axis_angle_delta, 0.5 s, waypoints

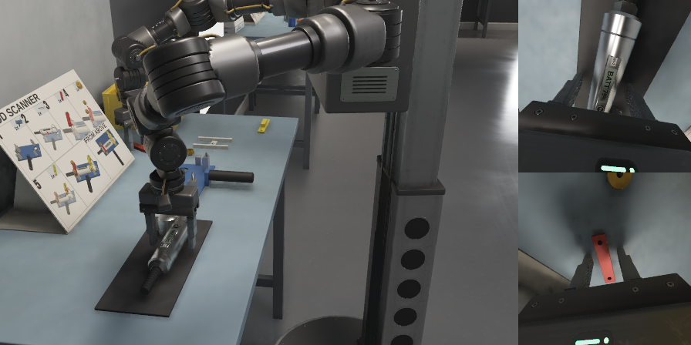R 624 -326 15, 0 0 -100, -67 -74 0, 42. L 455 271 34, 0 0 -100, 98 -21 0, 72. Base. Camera 312 1264 647, -3 -91 -42, -100 4 -1

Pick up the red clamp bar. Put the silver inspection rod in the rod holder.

right position: 0.0 0.0 -0.2; rotation: 0.96 -0.26 0.02 0.2
left position: 0.0 0.0 -1.2; rotation: -0.27 -0.96 0.01 0.2
base: 0.0 0.0 0.0
